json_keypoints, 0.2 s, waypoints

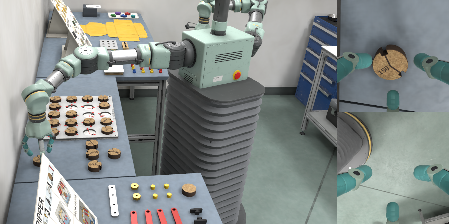R 432 -236 179, 0 0 -100, 27 -96 0, 59, tips 0 -38 147, 33 19 147, -33 19 146. L -13 813 42, 0 0 -100, 38 -92 0, 59, tips 0 38 146, 33 -19 147, -33 -19 146. Base. Camera -1297 1137 932, 73 -50 -47, -53 -84 8
{"right": {"points": [431.8, -236.5, 299.0, 421.1, -198.3, 179.0, 442.5, -274.6, 179.0], "thumb": [0.0, -37.5, 146.8], "index": [32.6, 19.2, 146.5], "middle": [-32.5, 18.7, 146.4]}, "left": {"points": [-12.9, 813.4, 161.8, 2.0, 776.3, 41.9, -28.5, 849.6, 41.7], "thumb": [0.0, 37.9, 146.2], "index": [32.5, -18.8, 146.7], "middle": [-32.9, -18.5, 146.5]}, "base": [0.0, 0.0, 0.000]}

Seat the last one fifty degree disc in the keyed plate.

{"right": {"points": [432.1, -237.2, 299.0, 420.5, -199.0, 179.2, 442.7, -274.4, 178.8], "thumb": [0.0, -37.5, 146.9], "index": [31.9, 18.6, 146.5], "middle": [-31.8, 18.5, 146.4]}, "left": {"points": [-12.9, 813.7, 161.8, 2.3, 776.9, 42.0, -28.6, 849.2, 41.6], "thumb": [0.0, 38.1, 146.2], "index": [33.2, -18.4, 146.6], "middle": [-32.6, -18.3, 146.4]}, "base": [-0.1, 0.0, -0.001]}
